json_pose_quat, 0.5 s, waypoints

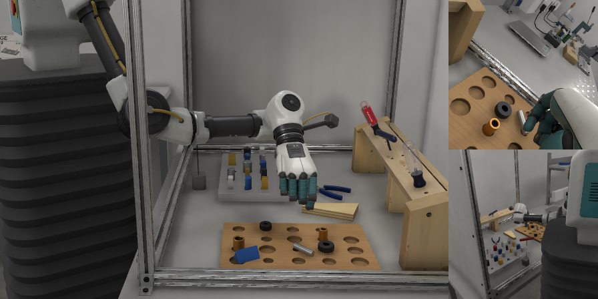R 341 -548 854, -4 -15 -99, -40 -91 15, 13, tips 17 27 107, 18 67 108, 6 44 74, -10 40 66, -21 39 59. Base. Camera -284 -1327 1315, 46 83 -32, 87 -49 -1
{"arm": {"position": [0.341, -0.548, 0.854], "rotation": [0.078, 0.976, -0.203, -0.003], "gripper": 0.013, "thumb": [0.017, 0.027, 0.107], "index": [0.018, 0.067, 0.108], "middle": [0.006, 0.044, 0.074], "ring": [-0.010, 0.040, 0.066], "little": [-0.021, 0.039, 0.059]}, "base": [0.000, 0.000, 0.000]}

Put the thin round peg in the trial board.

{"arm": {"position": [0.308, -0.576, 0.848], "rotation": [0.079, 0.876, -0.474, 0.050], "thumb": [0.017, 0.028, 0.106]}}
